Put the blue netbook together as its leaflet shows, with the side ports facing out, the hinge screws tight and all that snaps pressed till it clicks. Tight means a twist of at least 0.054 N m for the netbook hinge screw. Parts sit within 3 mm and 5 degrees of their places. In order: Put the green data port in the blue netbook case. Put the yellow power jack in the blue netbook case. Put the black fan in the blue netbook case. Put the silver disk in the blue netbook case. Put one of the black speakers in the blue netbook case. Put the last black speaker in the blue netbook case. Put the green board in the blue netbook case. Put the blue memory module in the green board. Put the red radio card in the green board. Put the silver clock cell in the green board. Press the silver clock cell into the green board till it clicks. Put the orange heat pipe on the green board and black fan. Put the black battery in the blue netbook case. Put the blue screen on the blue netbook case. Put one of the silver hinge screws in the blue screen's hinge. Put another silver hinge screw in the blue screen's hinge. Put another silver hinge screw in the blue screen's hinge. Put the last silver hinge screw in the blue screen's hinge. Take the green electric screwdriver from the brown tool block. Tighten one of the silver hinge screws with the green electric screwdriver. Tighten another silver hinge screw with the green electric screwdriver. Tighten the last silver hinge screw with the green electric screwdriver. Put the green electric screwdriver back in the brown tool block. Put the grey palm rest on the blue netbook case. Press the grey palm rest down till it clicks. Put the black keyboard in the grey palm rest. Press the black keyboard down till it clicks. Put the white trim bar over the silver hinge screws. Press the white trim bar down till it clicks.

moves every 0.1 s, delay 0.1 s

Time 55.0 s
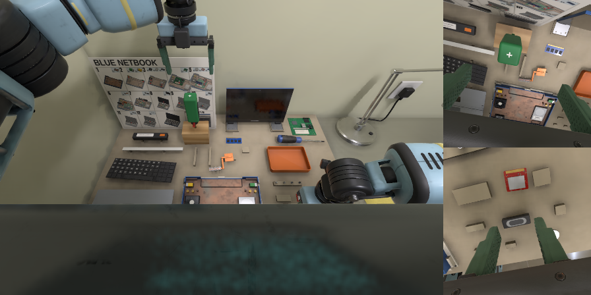C554 R567638291500600500600500503044e635549276 L479571370500600500600500502110e430528311 E500554

R499508500500500500504
R499516500
R500517500
R500514500501500499500
R500508499
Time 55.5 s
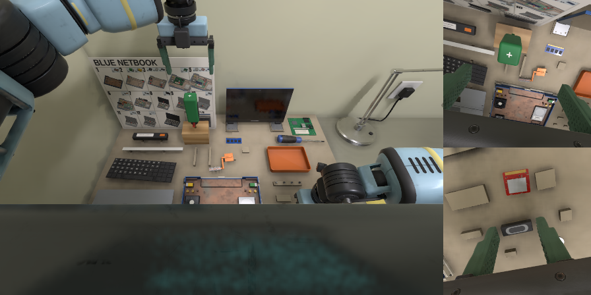C554 R567644291500600500600500503048e633552277 L479571370500600500600500502110e430528311 E500554

R500503500500500500500
hold
hold
R500499500500500500460
R500499500500500500460
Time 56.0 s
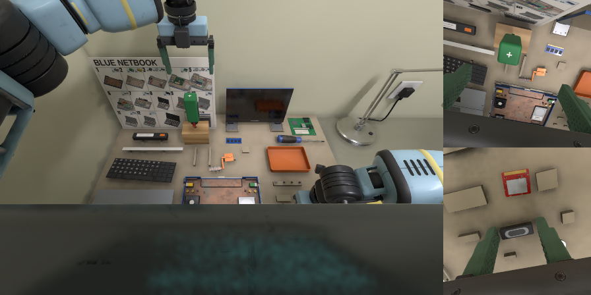C554 R567645291501600500600499503047e633553278 L479571370500600500600500502110e430528311 E500554

R500500500500500500460
hold
R500499500
R500493500
R499486500
R495477499
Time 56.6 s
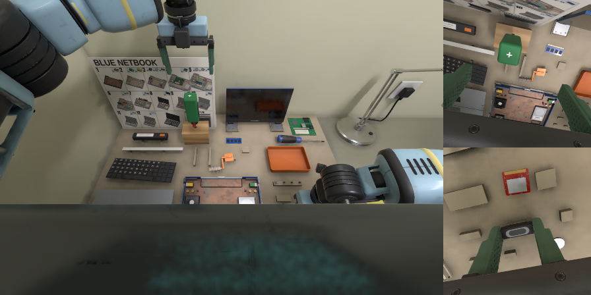C554 R567643291501600500600499503039e633552277 L479571370500600500600500502110e430528311 E500554

R489472497
R474479493
R458490489500500500500
R450498488
R449499487
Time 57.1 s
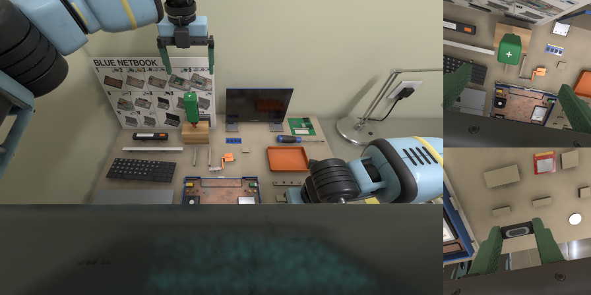C554 R554634288501600500600499503039e628551285 L479571370500600500600500502110e430528311 E500554

R450500486
R451501486500500501500
R455504488
R462507490e457515519
R474510493
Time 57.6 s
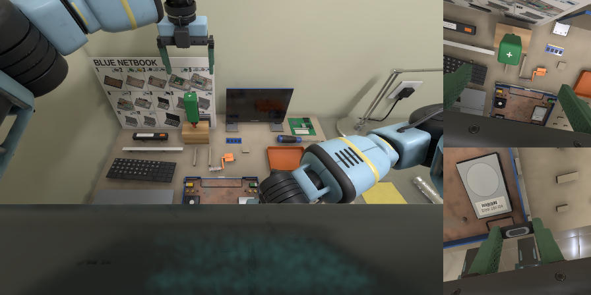C554 R529635281501600501600499503039e602560303 L479571370500600500600500502110e430528311 E500554

R486511496
R496507498
hold
hold
hold
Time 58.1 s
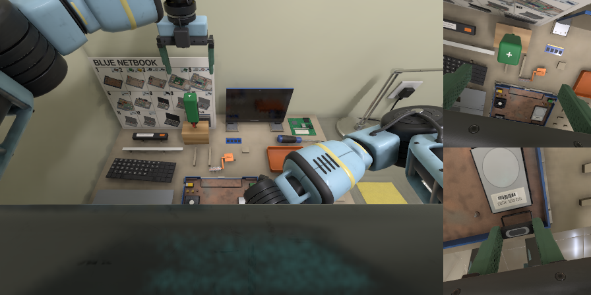C554 R524638279500600501600500503039e593564306 L479571369500600500600500502110e430528311 E500554

R500508501
R500516501499500499500
R500518500
R500513500
R501507500
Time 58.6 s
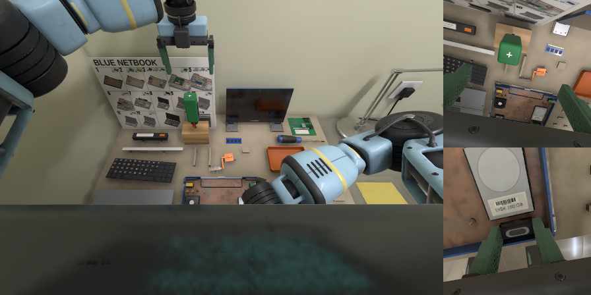C554 R524644279501600500600499503039e593567305 L479571369500600500600500502110e430528311 E500554

hold
hold
hold
R501501500500500500515
R500501500500500500505
R500501500
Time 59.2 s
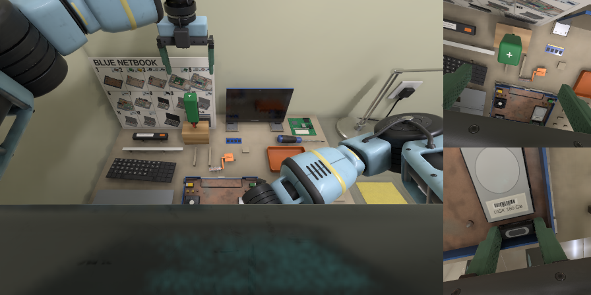C554 R524645279501600500600499503050e593568305 L479571369500600500600500502110e430528311 E500554

hold
R500497500
R500489500
R503480504500501500500
R508475510500502500500
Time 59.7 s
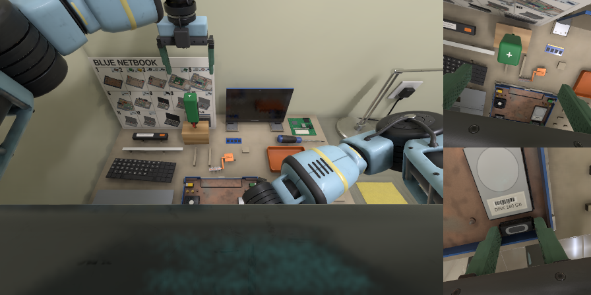C554 R524642279501600500600499503044e593567305 L479571369500600500600500502110e430528311 E500554

R516476520500503500500
R525483529500504500500
R529489533500504501500
R529492533500503500500
R523494527500502500500
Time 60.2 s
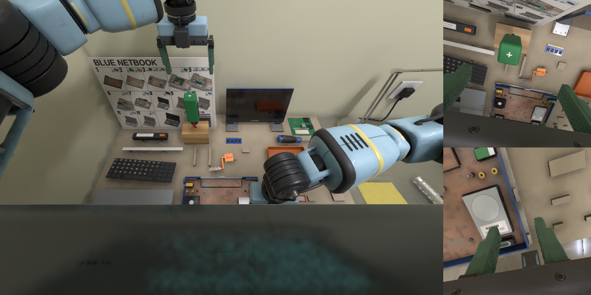C554 R535632292500600500600500497044e606556301 L479571369500600500600500502110e430528311 E500554

R515496518500502500500e513489492
R509498510
hold
hold
hold
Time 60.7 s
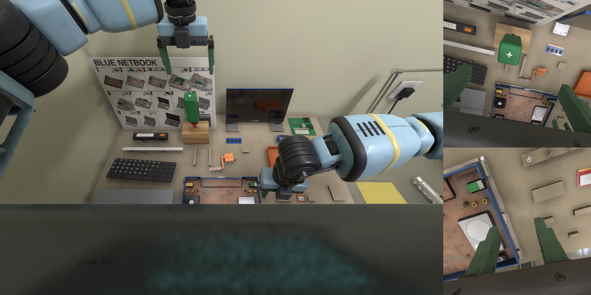C554 R541631300500600500600500495044e614552297 L479571370500600500600500502110e430528311 E500554

R500500500
B502498503
B509491510
B517483519
B523477525
B523477526
